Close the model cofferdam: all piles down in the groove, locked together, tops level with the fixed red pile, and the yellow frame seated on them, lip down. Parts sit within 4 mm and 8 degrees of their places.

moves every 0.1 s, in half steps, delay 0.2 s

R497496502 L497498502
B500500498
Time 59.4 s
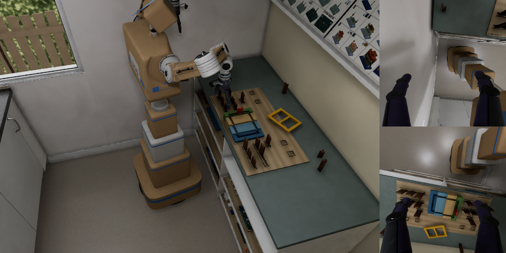C547 R542762551500600501459499591126t500426646i500574647e515674505 L473741718499600501539501408126t500575646i500426647e448651667

B499500494
B498500488
B497499481
B496499474
B496499468
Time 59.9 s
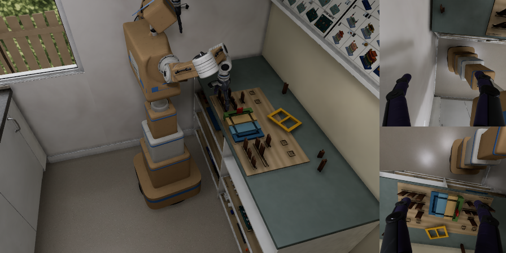C547 R539762548499600501461499592126t500426646i500574647e512674504 L476741717499600501537501407126t500575646i500426647e448651667

R497498499 B495499462
B494499457
B493498451
B492498445
B491498440
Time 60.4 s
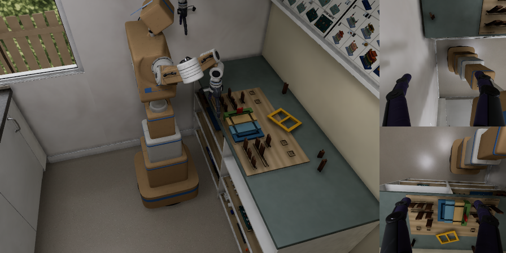C547 R528762534499600501474499597126t500426646i500574647e496675495 L487741710499600501524501403126t500575646i500426647e453651665

B491498436
B490498432
B489499428
B489498425
B488498419
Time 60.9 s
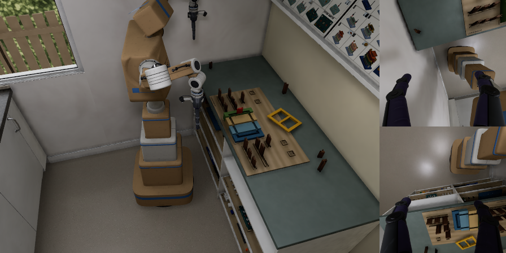C547 R503762514500600501497499600126t500426646i500574647e464675484 L504741695499600501501501400126t500575646i500426647e460651659

B488498417
B488498416
B488498415
B487498412
B487498412
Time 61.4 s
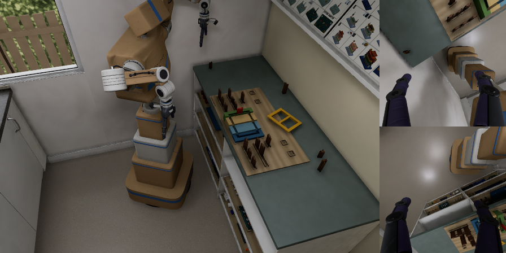C547 R465762498500600501527499596126t500426646i500574647e421675481 L520741671500600501471501404126t500575646i500426647e468651649

B487498411
B488498414
B488498413
B488498417
B488498417
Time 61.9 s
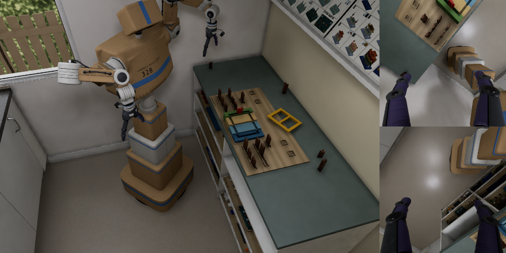C547 R422762495500600501556499583126t500426646i500574647e373675492 L528741640500600501442501418126t500575646i500426647e472651637

B488498420
B488498421
B489498426
B490498429
B491498434
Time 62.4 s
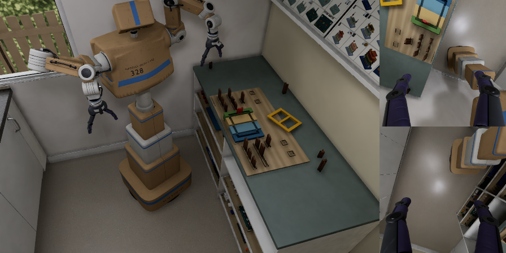C547 R382762504501600501578499562126t500426646i500574647e335675516 L527741611500600501421501439126t500575646i500426647e473651625

B491498438
B491499442
B492499447
B494499453
B494499458
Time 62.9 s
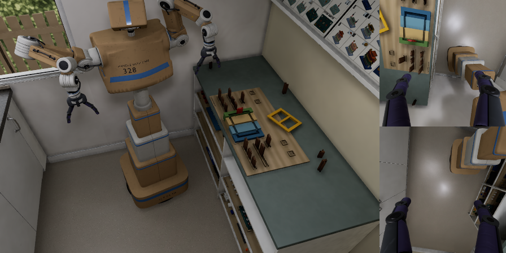C547 R355762519501600501591499542126t500426646i500574647e311674542 L521741590501600501409501459126t500575646i500426647e470651615

B495499463
B496499471
B497499477
B497499483
B498500490
